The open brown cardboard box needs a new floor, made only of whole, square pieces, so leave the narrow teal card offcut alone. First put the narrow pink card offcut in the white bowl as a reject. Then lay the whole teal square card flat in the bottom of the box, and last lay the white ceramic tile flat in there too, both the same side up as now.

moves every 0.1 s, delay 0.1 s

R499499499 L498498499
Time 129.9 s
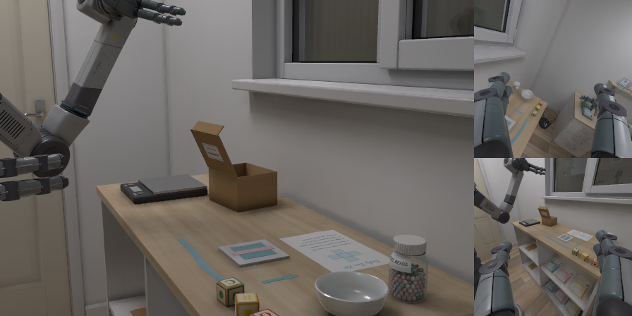C510 R434528395537507593593493464126t500425646i512574647m488574647e321553329 L458469525562507422429462440126t500575645i512426647m488426647e385551563

R499501499 L499501499
R499507500e501512503 L499507499e500508500
R499516500e502523504 L500515499e501516501
R499523499e502529503 L500522499e502523500
R500526499e501529502 L500525498e501525498
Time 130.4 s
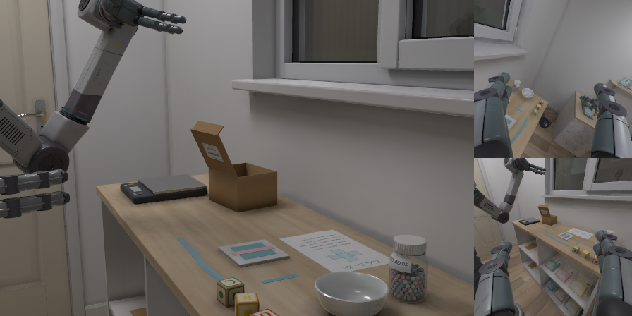C510 R434535395537507593593493464126t500425646i512574647m488574647e322560330 L459476525562507422430461440126t500575645i512426647m488426647e385557562

R499526499e501528501 L499525499500500500500e502526497
R498521499501500500500e502526500 L498521500e503523499
R498519500e502525499 L498519500e505521500
R498519500500500500500e503525499 L498519499e505522500
R499521499e503526499 L498520499500500500500e505523499
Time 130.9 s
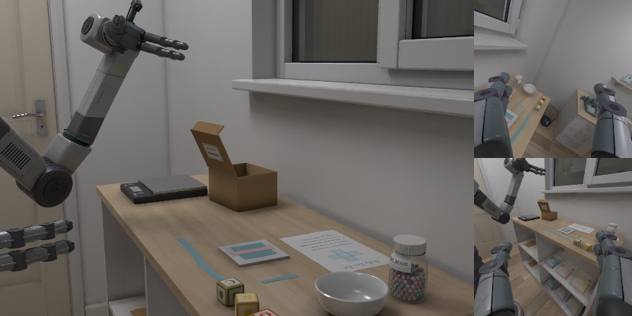C510 R435548395537507593593494464126t500425646i512574647m488574647e322575330 L459489525562507422430461440126t500575645i512426647m488426647e386571561

R499518499e503525498 L498518499e506522499
R498518500e503525498 L497518500e507522499
R498513500e504524497 L496514500e509519501
R498507500e505520496 L496507500e510514503
R497500500500500499500 L496500500500500499500
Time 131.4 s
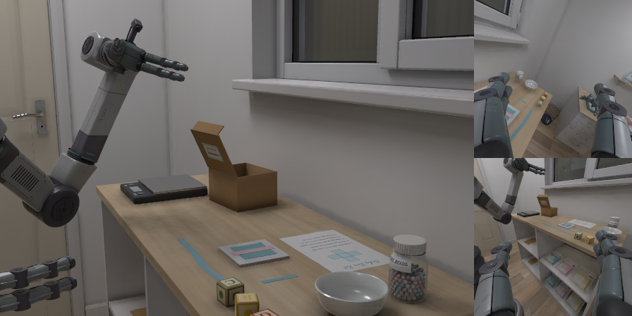C510 R434557395537507593593493464126t500425646i512574647m488574647e324588329 L458498525562508422430461440126t500575645i512426647m488426647e391581561

hold
hold
hold
hold
R500500499
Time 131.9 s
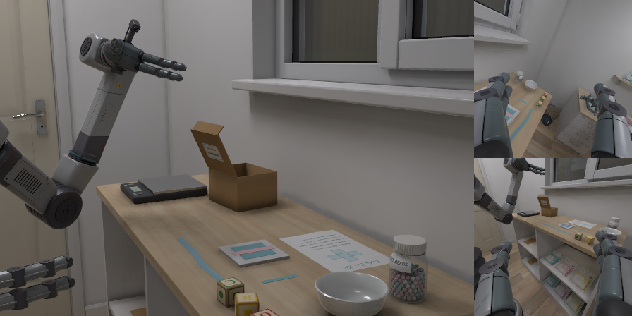C510 R434557395537507593593493464126t500425646i512574647m488574647e323588328 L458498525562507422429462440126t500575645i512426647m488426647e391581561

hold
hold
hold
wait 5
L507511497503498507500t500496500i500504500m500504500
L516523494506496516500t500490500i500510500m500510500
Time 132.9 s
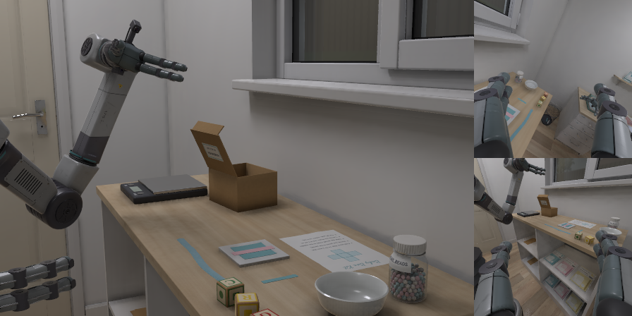C510 R434557395537507593593493464126t500425646i512574647m488574647e323588328 L459500525563510423432460439126t500574646i512427647m488427647e390581562

L524533491508494522500t500488500i500512500m500512500
L527538490510493525500t500490500i500511500m500511500
L529540490510493526500t500492500i500511500m500511500
L529541490510493527500t500494500i500511500m500511500
L529541490510493527500t500494500i500511500m500511500
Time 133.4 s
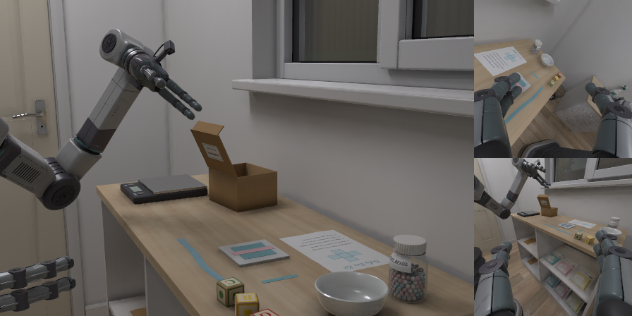C510 R434557395537507593593493464126t500425646i512574647m488574647e323588328 L474521520557550435461447425096t500559646i512445647m488445647e389568573

L530541490511493527500t500494499i500511499m500511499
L529540489512491525500t500493500i500511495m500511495
L530540488513488523500t500492500i500512490m500512490
L529540488514487520500t500492499i500513485m500513485
L529540489515486519500t500491496i500511489m500511489
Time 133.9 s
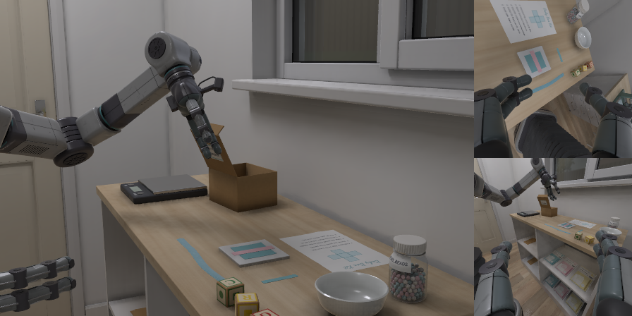C510 R434557395537507593593493464126t500425646i512574647m488574647e323588328 L490545515535584459499456410066t500548646i512465637m488465637e399541581

L528540491516485519500t500491492i500510494m500510494
L528538491515485518500t500491489i500509498m500509498e540411478
L527537490515485518500t500488487i500506499m500506499
L526538488515486519500t500490491i500504499m500504499
L523534489511489514500t500492496
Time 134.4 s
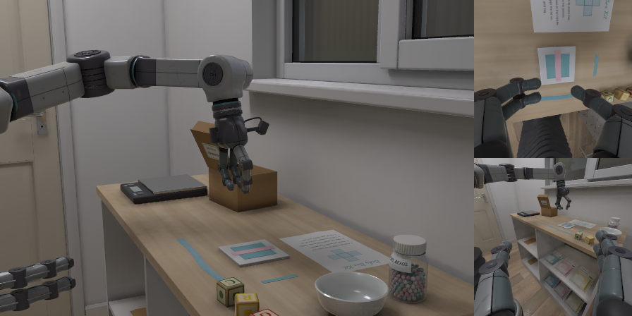C510 R434557395537507593593493464126t500425646i512574647m488574647e323588328 L505567511508599493535491407038t500531630i512476631m488476631e421500566

L517532491507493508500t500494499
R498498501 L509528496503496504500t500495500i500501500m500501500
L502521499t500495500
L499512499t500495498i500502499m500502499
L498504499t500499500i500501500m500501500
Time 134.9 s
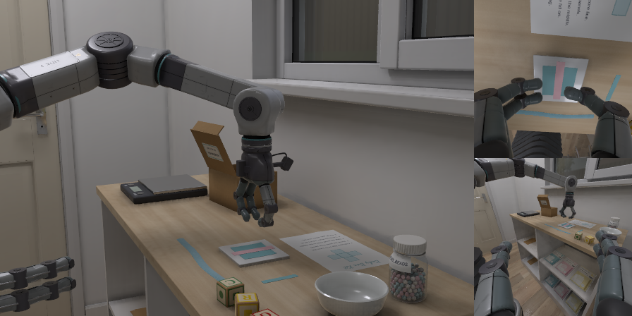C510 R434557396537507593593493464126t500425646i512574647m488574647e323588328 L510581509500600500542500409028t500523629i512478630m488478630e431498555

Li500499500m500499500
R499499498 Li500499501m500499501
hold
hold
hold
L498496500
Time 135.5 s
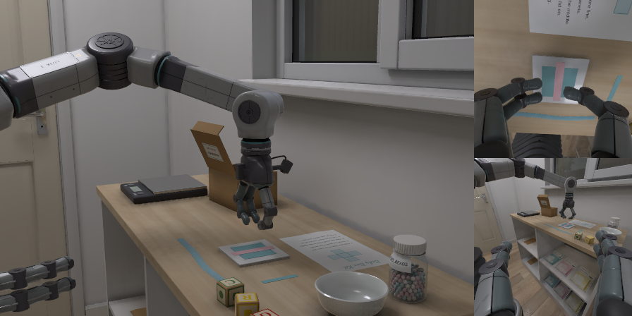C510 R434557395537507593593493464126t500425646i512574647m488574647e323588328 L510582509500600500542500409029t500523630i512477631m488477631e431498555

L497496500
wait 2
R499499500
L499499499
L497507494500501500500
L495516490500502500500
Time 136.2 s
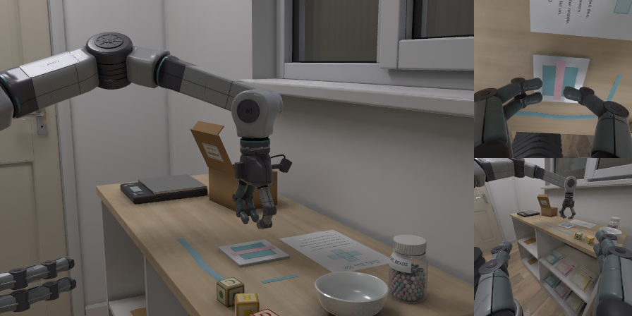C510 R434557395537507593593493464126t500425646i512574647m488574647e323588328 L510582509500600500542500409029t500523630i512477631m488477631e431498555

L495520490
L496520493
L497516496
L498511498
L498505499
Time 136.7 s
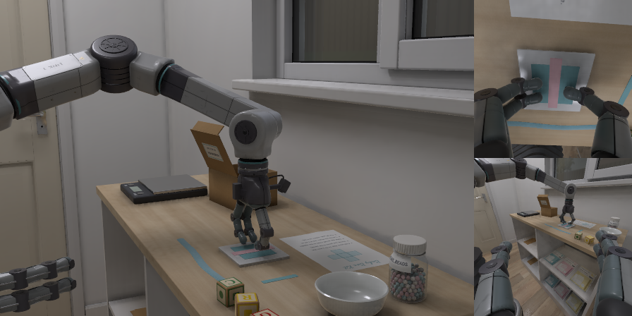C510 R434557395537507593593493464126t500425646i512574647m488574647e323588328 L508592505500600500540500408029t500523630i512477631m488477631e433500553

hold
hold
L499499500i500501500m500501500
L499500500
hold
L499500500
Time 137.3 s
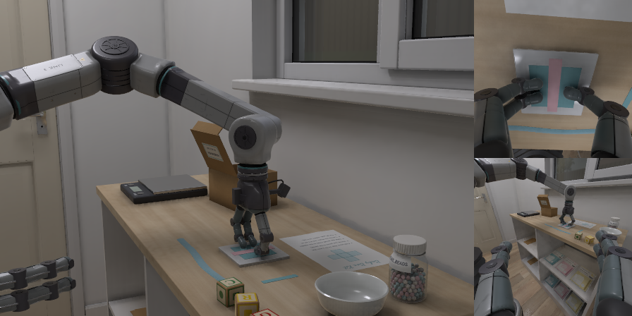C510 R434557395537507593593493464126t500425646i512574647m488574647e323588328 L508593505500600500540500408028t500523629i512479630m488479630e433500553

L499501500
hold
Li500499500
Lm500499500
hold
Li500499501
hold
Lt500495501i500504501m500504501
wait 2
Lt500497500i500505500m500505500
Li500505500m500505500
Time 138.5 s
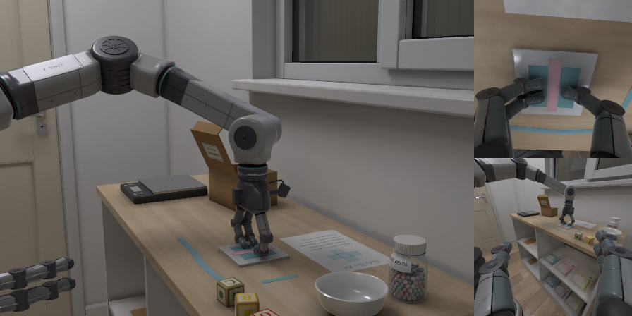C510 R434557395537507593593493464126t500425646i512574647m488574647e323588328 L508593505500600499540499408020t500518629i512482630m488482630e433501552

Lt500498500i500505500m500505500
Lt500497500i500504500m500504500
Li500504501m500504501
Lt500497501i500504501m500504501
Lt500500499i500501500m500501500
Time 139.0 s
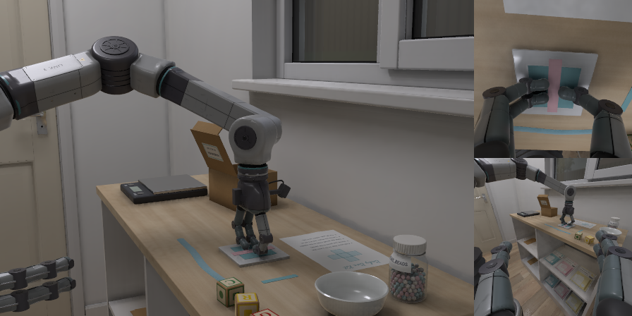C510 R434557395537507593593493464126t500425646i512574647m488574647e323588328 L508593505500600499540499408011t500516629i512487630m488487631e433501552

Lt500497497i500502498m500502498
Lt500494496i500504497m500504497
Lt500493496m500505497
L498499500t500493497i500505498m500505498
L498495500t500494498i500504499m500504499
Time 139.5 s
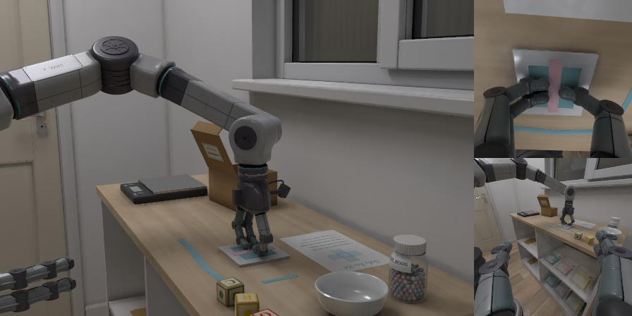C510 R434557395537507593593493464126t500425646i512574647m488574647e323588328 L508593505500600500540500408011t500516629i512488630m488488630e433501552

L499486500t500495498
L500473499t500496498
L503466491500502498500i500503498m500504498
L510466477499503495500m500503498
L517473465498504492500t500497498
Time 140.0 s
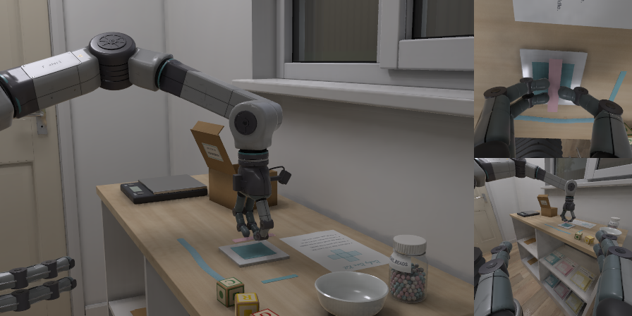C510 R434557395537507593593493464126t500425646i512574647m488574647e323588328 L510583502502600499538498408011t500516630i512488631m488488631e433496551

L521480459497505491500
L521484457497506490500t500497499i500503499m500503499
L522486456497506490500
L522487456497506490500t500500502i500500502m500500502
L514492472498504493500t500497502i500503502m500503502
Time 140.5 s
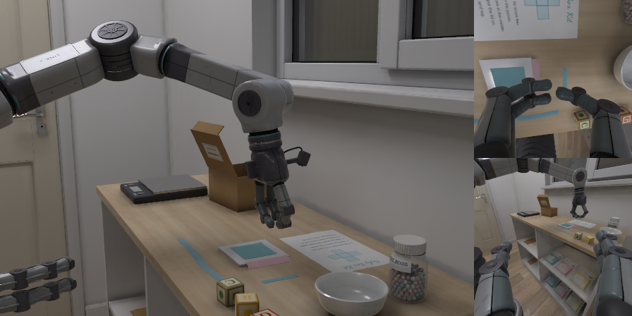C510 R434557395537507593593493464126t500425646i512574647m488574647e323588328 L522574480518598493528488405005t500512628i512491629m488491629e439492538

Lt500496501m500504501
L499499500499500499500t500495500i500505500m500505500
Lt500495500
Lt500499499i500501499m500501499
Lt500498498i500502498m500503498
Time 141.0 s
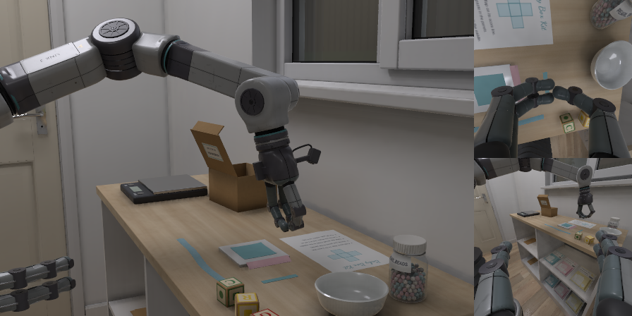C510 R434557395537507593593493464126t500425646i512574647m488574647e323588328 L524572475522597491525485404000t500507630i512495631m488495631e439492537

L497499503501504500500t500503502i500498502m500498502
L494500508502511501500t500518511i500480512m500482510
L493501512502516501500t500540517i500460516m500465516
L492501513503517501500t500543513i500456512m500458512
L492501513503517502500
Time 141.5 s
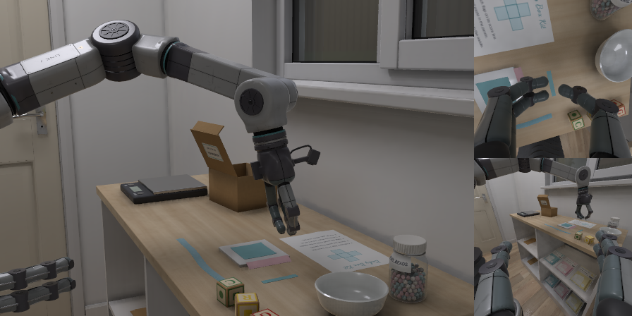C510 R434557395537507593593493464126t500425646i512574647m488574647e323588328 L523573478520598490508488401044t500532643i512469644m488473643e438494541

L492501512503517502500i500484501m500480502
L492502512503516501500
L492501512503516501500
L492501512503517502500m500499500
L493501512503517502500
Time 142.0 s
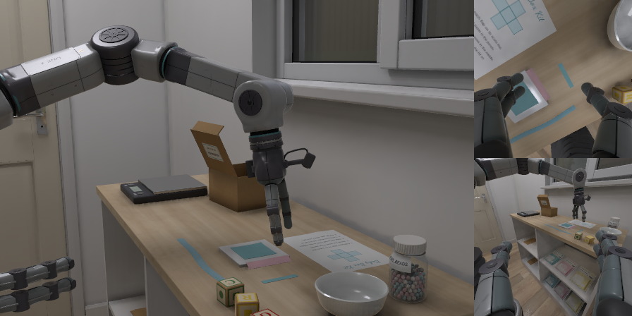C510 R434557395537507593593493464126t500425646i512574647m488574647e323588328 L519575485514599490478494403091t500554646i512446647m488446647e436496546

L493502512502517501500t500501500
L492502512503517501500t500501500
L491501513503517502500
L492501513503516502500
L492502514503516501500
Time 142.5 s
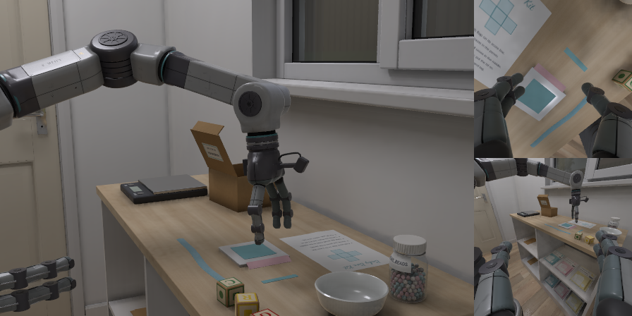C510 R434557395537507593593493464126t500425646i512574647m488574647e323588328 L515577492508599492448497414091t500555646i512446647m488447647e434497550

L491503514503517501500
L491503513503517502500e499507505
L492502512503517502500
L492503511503516501500
L492503511503517501500
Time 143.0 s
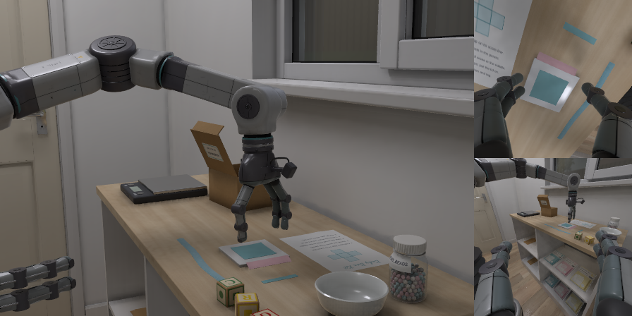C510 R434557395537507593593493464126t500425646i512574647m488574647e323587329 L512579499503600495425499434091t500555646i512446647m488447647e432500554

L493503510503516501500
L493505511503515502500
L494510509502513501500
L496515505501510501500
L497512502501506501500
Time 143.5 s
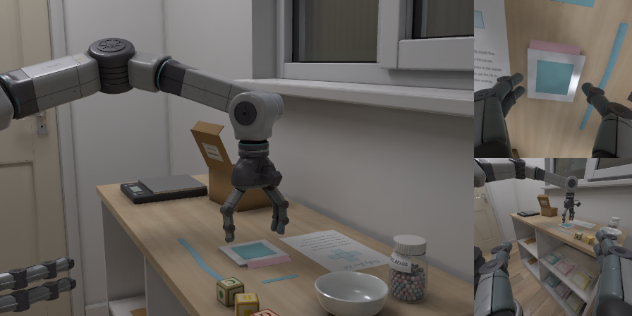C510 R434557395537507593593493464126t500425646i512574647m488574647e323587329 L509584505501600499410500457091t500555646i512446647m488447647e432502555

L498505500
hold
hold
L499498500
L498504501
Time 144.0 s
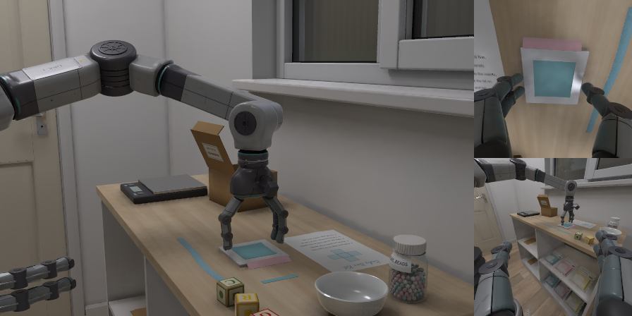C510 R434557395537507593593493464126t500425646i512574647m488574647e323587329 L508586505500600500408500460091t500555646i512446647m488447647e432502555

L498509501
L498507500
hold
hold
hold
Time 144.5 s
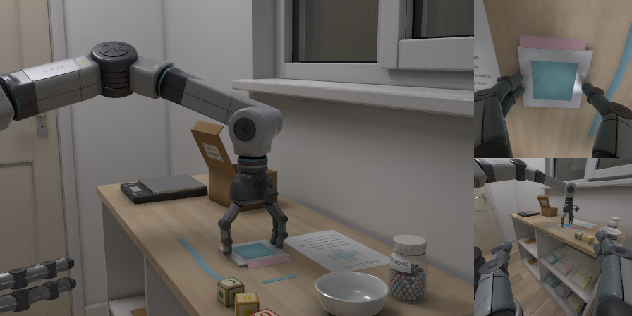C510 R434557395537507593593493464126t500425646i512574647m488574647e323587329 L508589505500600500408500460092t500555646i512446647m488446647e432503555

L499500500
L499501500
L498501500
L498502500
hold
hold
